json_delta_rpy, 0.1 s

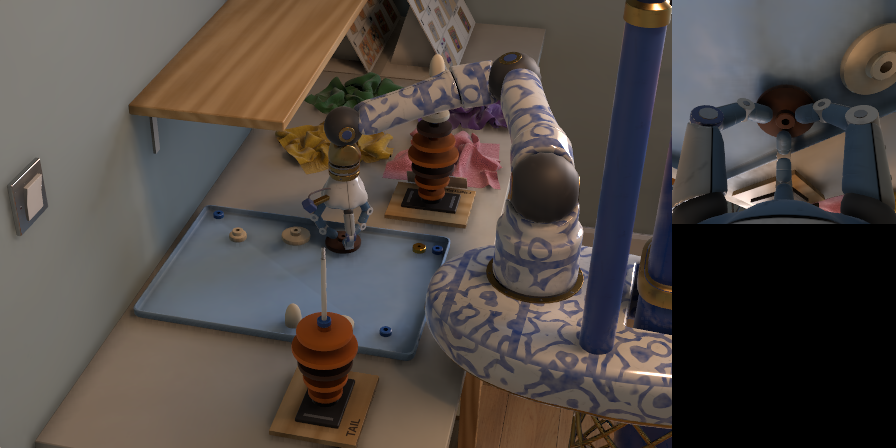R 460 -204 16, 0 0 -100, 50 -87 0, 29, tips 0 -23 133, 19 11 133, -19 11 132. Base. Camera -99 1492 1184, 27 -80 -54, -95 -32 -1

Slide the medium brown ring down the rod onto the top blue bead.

{"arm": {"position": {"x": 0.6, "y": 0.5, "z": 0.4}}}
